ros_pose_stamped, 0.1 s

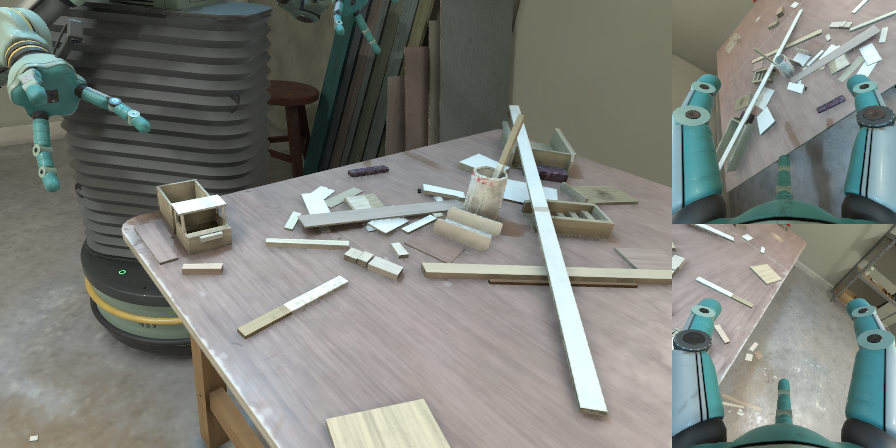R 138 -566 216, 72 -59 -37, -64 -77 -2, 142, tips 0 -82 147, 71 41 147, -71 41 147. L 479 73 315, 55 -68 -48, -81 -57 -12, 142, tips 0 82 147, 71 -41 147, -71 -41 147. Camera 516 -1102 437, -6 87 -49, 99 11 8
right_pose: {position: {x: 0.1375, y: -0.5665, z: 0.2157}, orientation: {x: 0.777, y: -0.288, z: 0.529, w: 0.182}}
right_gripper: {position: 0.1421}
right_thumb: {thumb_x: 0.0000, thumb_y: -0.0818, thumb_z: 0.1467}
right_index: {index_x: 0.0707, index_y: 0.0407, index_z: 0.1467}
right_middle: {middle_x: -0.0707, middle_y: 0.0407, middle_z: 0.1467}
left_pose: {position: {x: 0.4793, y: 0.0735, z: 0.3147}, orientation: {x: 0.750, y: -0.421, z: 0.475, w: 0.189}}
left_gripper: {position: 0.1421}
left_thumb: {thumb_x: 0.0000, thumb_y: 0.0820, thumb_z: 0.1466}
left_index: {index_x: 0.0711, index_y: -0.0410, index_z: 0.1465}
left_middle: {middle_x: -0.0711, middle_y: -0.0411, middle_z: 0.1465}

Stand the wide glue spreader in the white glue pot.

right_pose: {position: {x: 0.1568, y: -0.5823, z: 0.2135}, orientation: {x: 0.787, y: -0.298, z: 0.510, w: 0.180}}
right_gripper: {position: 0.1293}
right_thumb: {thumb_x: 0.0000, thumb_y: -0.0712, thumb_z: 0.1467}
right_index: {index_x: 0.0616, index_y: 0.0357, index_z: 0.1468}
right_middle: {middle_x: -0.0616, middle_y: 0.0357, middle_z: 0.1468}
left_pose: {position: {x: 0.4792, y: 0.0738, z: 0.3148}, orientation: {x: 0.750, y: -0.421, z: 0.475, w: 0.189}}
